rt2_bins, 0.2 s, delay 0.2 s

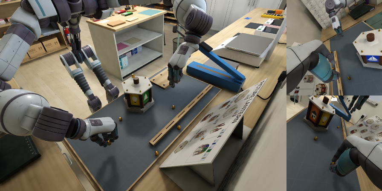R 786 -318 64, 1 3 -100, 25 97 3, 2, tips 21 42 153, 25 72 155, 9 55 79. L 839 47 188, 1 -3 -100, -19 98 -3, 16, tips 22 -32 154, 23 -83 155, 8 -54 93. Base. Camera 1161 -437 610, -57 49 -66, 70 71 -7

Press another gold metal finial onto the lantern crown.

0 116 145 142 128 128 128 255 128 128 128 128 128 128 128 128 128 128 128 128 128 128 128 222 128 128 128 128 128 128 128 128 128 128 128 128
